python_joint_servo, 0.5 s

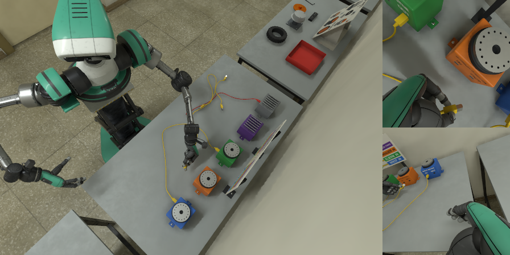R joints 94 119 -95 120 135 -57 12, 328 -352 190, -14 81 -57, 96 -4 -29, 96, tips 15 -12 123, 21 106 124, 4 106 125, -13 107 122, -28 104 102. L joints 57 29 -48 83 55 -75 122, 620 72 74, 20 -81 -54, -31 -58 75, 1, tips 16 -36 124, 16 -59 126, 6 -45 64, -10 -42 57, -22 -42 51. Torso joints 258. Base. Camera 811 -189 1207, -27 34 -90, 66 74 9
right.servo_j([1.643, 2.081, -1.657, 2.094, 2.350, -1.000, 0.217])
right.gripper.move(0.096)
right.move_thumb(0.015, -0.012, 0.123)
right.move_index(0.021, 0.106, 0.124)
right.move_middle(0.004, 0.106, 0.125)
right.move_ring(-0.013, 0.107, 0.122)
right.move_little(-0.028, 0.104, 0.102)
left.servo_j([0.994, 0.512, -0.846, 1.442, 0.967, -1.302, 2.137])
left.gripper.move(0.001)
left.move_thumb(0.016, -0.036, 0.124)
left.move_index(0.016, -0.059, 0.126)
left.move_middle(0.006, -0.045, 0.064)
left.move_ring(-0.010, -0.042, 0.057)
left.move_little(-0.022, -0.042, 0.051)
torso.move(0.258)
base.move(0.000, 0.000, 0.000)

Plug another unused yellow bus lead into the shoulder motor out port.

left.servo_j([0.903, 0.468, -0.741, 1.382, 1.008, -1.203, 2.356])
left.gripper.move(0.000)
left.move_thumb(0.017, -0.043, 0.122)
left.move_index(0.017, -0.051, 0.123)
left.move_little(-0.021, -0.041, 0.052)
